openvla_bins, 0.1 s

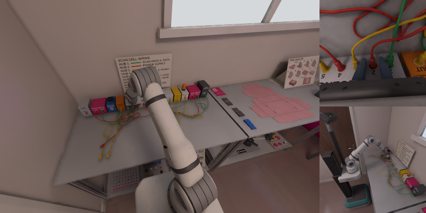R -214 0 972, -10 35 93, -97 16 -17, 28. Base. Camera 727, 0 -72 -70

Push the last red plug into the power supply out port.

127 126 123 126 129 127 65 128 128 128
